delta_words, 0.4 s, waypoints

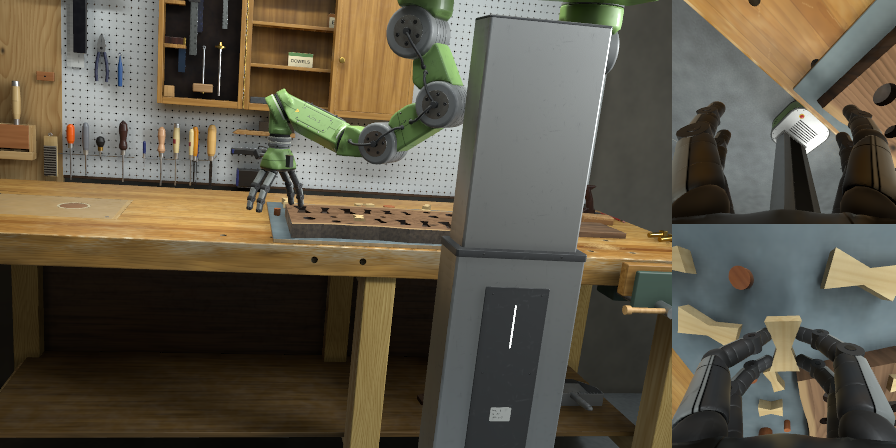R 536 356 2110, 0 100 0, -10 0 -99, 23, tips 18 -19 146, 18 19 146, -18 21 146, -18 -21 146. L -133 333 1691, 0 100 0, 67 0 74, 126, tips 18 74 147, 18 -74 147, -18 -74 147, -18 74 147. Base. Camera 1315, 2 22 98, 100 -8 0

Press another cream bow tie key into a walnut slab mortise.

R left 13 up 4 near 10 cw 3 close 14t500507498i500491498m500492498r500508498 L right 0 B500500500
